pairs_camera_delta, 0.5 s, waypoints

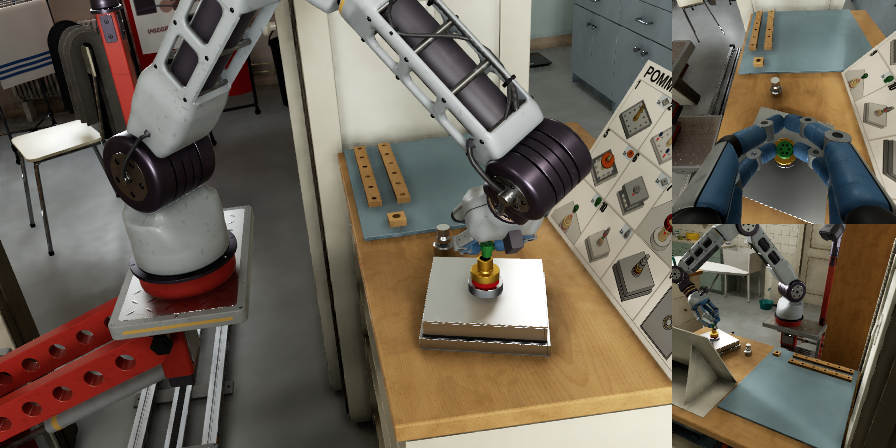R 200 11 895, 1 26 97, 99 -13 3, 0, tips 19 -6 146, 18 7 146, -18 17 146, -18 -16 146. Base. Camera 600, -11 -87 -48

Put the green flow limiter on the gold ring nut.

position x=+0 y=+2 z=+8 rotation rx=+0.0 ry=+0.8 rz=+0.5 grip=+1 thumb thumb_x=+0 thumb_y=+2 thumb_z=-1 index index_x=+0 index_y=-3 index_z=-2 middle middle_x=+0 middle_y=-3 middle_z=-1 ring ring_x=+0 ring_y=+3 ring_z=-1 | base forward=+0 left=+0 turn_left=+0.0
